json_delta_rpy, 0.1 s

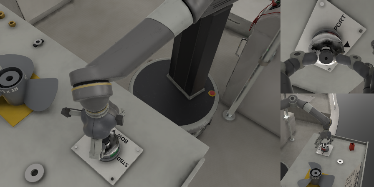R 650 353 82, 0 0 -100, -71 -70 0, 36, tips 0 -32 158, 30 100 174, 0 27 160, -30 99 174. Camera 760 698 816, -33 -47 -82, -82 57 1

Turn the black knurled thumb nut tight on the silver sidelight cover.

{"arm": {"grip": 0.28, "thumb": {"thumb_x": 0.0, "thumb_y": 1.7, "thumb_z": -0.1}, "index": {"index_x": 0.0, "index_y": 2.8, "index_z": -2.0}, "ring": {"ring_x": 0.0, "ring_y": 3.6, "ring_z": -3.0}}}
